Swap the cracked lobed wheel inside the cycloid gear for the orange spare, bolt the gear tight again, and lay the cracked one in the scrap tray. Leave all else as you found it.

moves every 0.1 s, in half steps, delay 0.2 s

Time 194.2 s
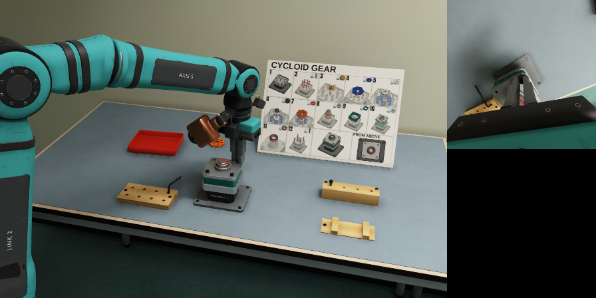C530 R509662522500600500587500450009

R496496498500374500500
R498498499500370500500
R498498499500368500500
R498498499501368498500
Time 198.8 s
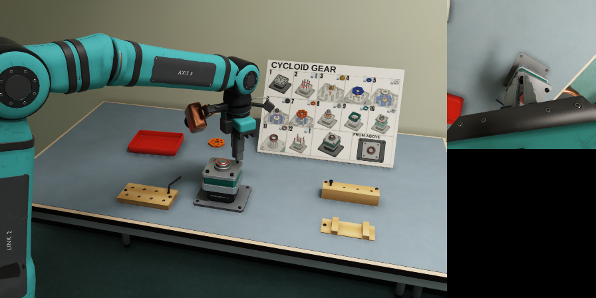C530 R508659522500600500545500411009

R499474497500540500500
R499472497500546500500
R499472497501548498500
R499470497501548498500
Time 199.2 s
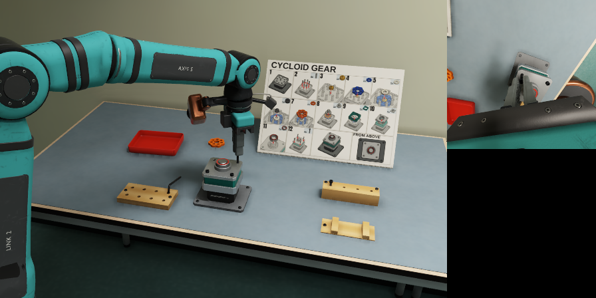C530 R509656522500600500528500404009

R498470499500548500500
R501472498500548500500
R510476498500548500500
R523482497500548500500
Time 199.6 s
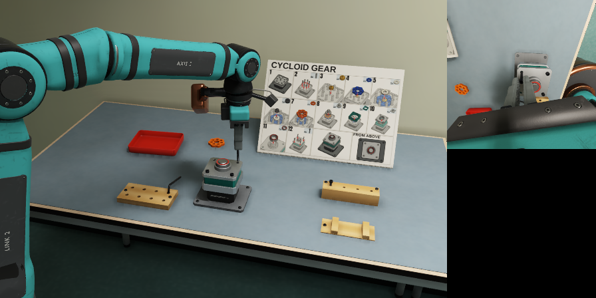C530 R509651522500600500499500400009

R532484497500548500500
R539488496500548500500
R540488494501548498500
R542488495501548498500
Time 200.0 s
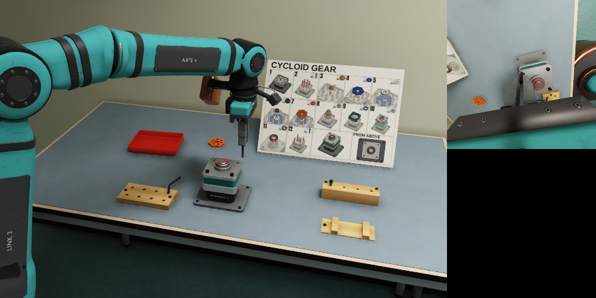C530 R513648522499600500471499404009

R552494493501548498500
R564500494500550500500
R574506492500550500500
R579506492500548500500
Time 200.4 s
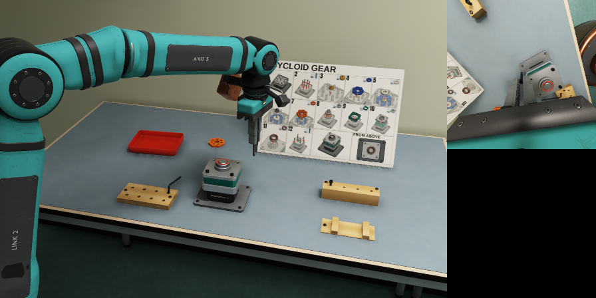C530 R521647521500600500445500416009

R577508491501548498500
R578508490501548498500
R578510490501548498500
R580510489499548497500
